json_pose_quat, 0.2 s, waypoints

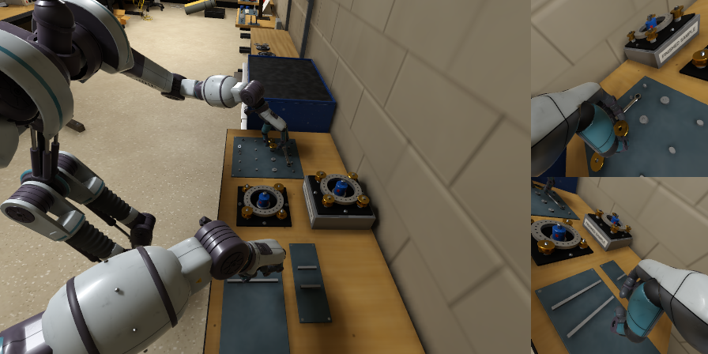R 607 -364 903, -1 0 -100, 91 42 -1, 10, tips 24 37 133, 26 79 135, 8 54 93. L 693 301 859, 0 -1 -100, -98 22 -1, 32, tips 22 -30 153, 34 -83 154, 9 -82 155. Base. Camera 548 -707 1554, 9 74 -66, 100 -5 8
{"right": {"position": [0.607, -0.364, 0.903], "rotation": [0.006, -0.539, -0.842, 0.001], "gripper": 0.010, "thumb": [0.024, 0.037, 0.133], "index": [0.026, 0.079, 0.135], "middle": [0.008, 0.054, 0.093]}, "left": {"position": [0.693, 0.301, 0.859], "rotation": [0.000, 0.625, -0.781, 0.004], "gripper": 0.032, "thumb": [0.022, -0.030, 0.153], "index": [0.034, -0.083, 0.154], "middle": [0.009, -0.082, 0.155]}, "base": [0.000, 0.000, 0.000]}

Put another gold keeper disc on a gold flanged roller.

{"right": {"rotation": [0.007, -0.539, -0.842, 0.001], "index": [0.026, 0.080, 0.135]}, "left": {"position": [0.694, 0.185, 0.885], "rotation": [0.001, 0.709, -0.705, 0.002], "gripper": 0.018, "thumb": [0.022, -0.043, 0.151], "index": [0.033, -0.080, 0.154], "middle": [0.008, -0.074, 0.152]}, "base": [0.001, -0.001, 0.001]}
